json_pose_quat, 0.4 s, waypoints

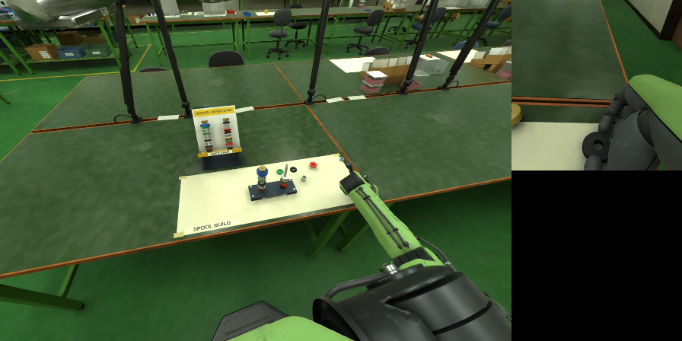R 431 -594 -1, 39 -19 -90, -44 -90 0, 18, tips 17 23 107, 17 69 108, 6 44 74, -10 40 66. Base. Head -18 48. Camera 125 -25 663, 64 -21 -74, -31 -95 0
{"arm": {"position": [0.431, -0.594, -0.001], "rotation": [0.050, 0.950, -0.219, 0.218], "gripper": 0.018, "thumb": [0.017, 0.023, 0.107], "index": [0.017, 0.069, 0.108], "middle": [0.006, 0.044, 0.074], "ring": [-0.010, 0.040, 0.066]}, "base": [0.000, 0.000, 0.000], "head": [-0.316, 0.836]}

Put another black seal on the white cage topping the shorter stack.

{"arm": {"rotation": [0.051, 0.949, -0.219, 0.219], "gripper": 0.002, "thumb": [0.017, 0.029, 0.105], "index": [0.019, 0.061, 0.105], "middle": [0.006, 0.044, 0.071], "ring": [-0.010, 0.040, 0.063]}, "head": [-0.314, 0.834]}
